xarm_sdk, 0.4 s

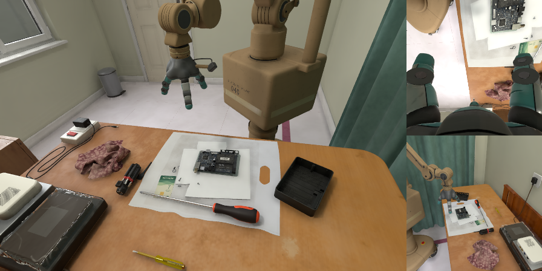R 510 136 210, 2 -2 -100, 98 21 2, 133, tips 0 -80 119, 70 40 120, -69 40 119. Camera 726 715 508, -32 -71 -62, -87 48 -10
arm.set_servo_cartesian([510.2, 136.4, 209.9, 178.9, 1.3, 102.0])
arm.set_gripper_position(850)
arm.move_thumb(0.0, -80.3, 119.2)
arm.move_index(69.9, 40.3, 119.6)
arm.move_middle(-69.5, 40.1, 119.3)

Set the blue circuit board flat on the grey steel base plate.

arm.set_servo_cartesian([509.6, 129.5, 211.7, 179.7, 0.3, 102.0])
arm.move_index(69.7, 40.4, 119.6)
arm.move_middle(-69.6, 39.9, 119.4)
